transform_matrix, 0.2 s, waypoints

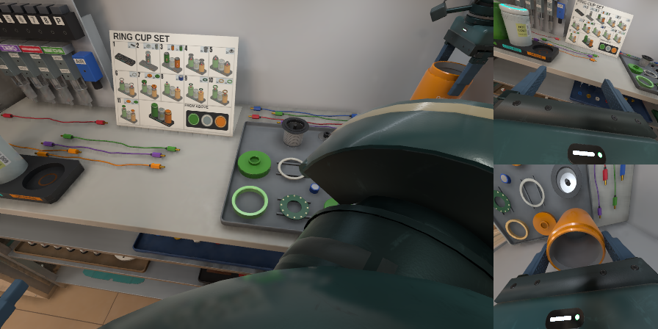R 84 -770 235, 0 0 -100, 56 -83 0, 93. L 433 129 128, 66 -73 -18, -74 -67 0, 105. Base. Head -48 46. Camera 84 -60 483, 47 -52 -72, -74 -67 0
right matrix: 0.827 0.562 -0.004 0.084 0.562 -0.827 0.000 -0.770 -0.003 -0.002 -1.000 0.235; gripper: 0.093
left matrix: 0.120 -0.742 0.660 0.433 -0.128 -0.670 -0.731 0.129 0.984 0.003 -0.175 0.128; gripper: 0.105
base: 0.000 0.000 0.000
head: -0.832 0.798

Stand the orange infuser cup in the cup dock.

right matrix: 0.827 0.562 -0.002 0.084 0.562 -0.827 -0.001 -0.770 -0.002 -0.001 -1.000 0.236; gripper: 0.083
left matrix: 0.120 -0.742 0.660 0.433 -0.128 -0.671 -0.731 0.129 0.984 0.003 -0.176 0.128
head: -0.831 0.798
